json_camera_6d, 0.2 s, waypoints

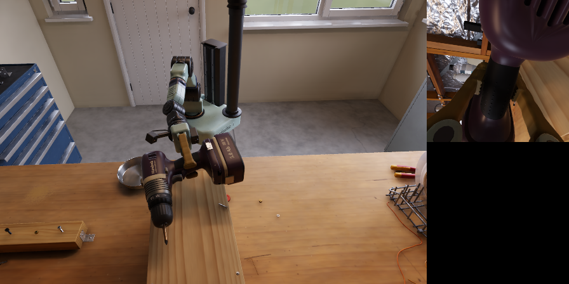R -58 65 646, 28 72 -63, 3 65 76, 28. Camera 1646, -1 -76 -66
{"arm": {"position": [-0.058, 0.065, 0.646], "rotation": [-0.959, 0.235, -0.158, 0.035, 0.651, 0.759], "gripper": 0.028}}

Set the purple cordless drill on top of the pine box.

{"arm": {"position": [-0.058, 0.071, 0.659], "rotation": [-0.958, 0.239, -0.156, 0.041, 0.655, 0.754], "gripper": 0.000}}
